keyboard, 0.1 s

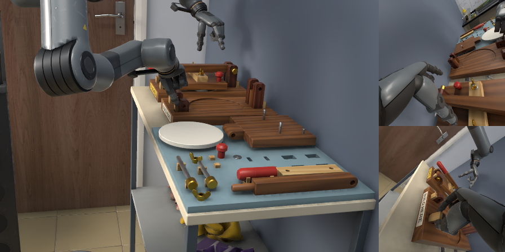R -16 367 1240, 31 93 22, 4 -24 97, 7, tips 18 29 123, 25 61 125, 6 45 64, -14 43 57. L 98 267 1584, 16 98 -14, -72 21 66, 71, tips 17 13 122, 29 -106 124, 6 -44 75, -13 -40 67. Base. Camera 1246, 2 34 94, 100 -6 0

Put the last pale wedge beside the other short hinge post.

R> w1 k1 x7
